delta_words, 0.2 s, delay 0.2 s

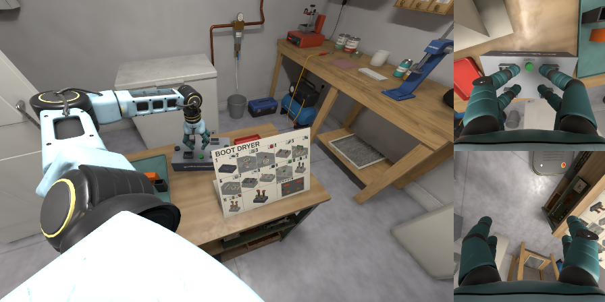R 414 291 -10, 0 100 0, -74 0 67, 112, tips 19 -66 131, 19 66 131, -19 66 131, -19 -66 131. L -125 510 496, 0 100 1, -100 0 -4, 28, tips 19 22 131, 19 -22 131, -19 -22 131, -19 22 131. Base. Head 42 48. Camera 705, 0 75 67, 100 0 0

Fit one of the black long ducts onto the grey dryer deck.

R right 0 tipaway 0 L left 46 up 2 near 61 tipnear 2 ccw 4 tipright 1 open 10t500504500i500494500m500495500r500505500 B500500500
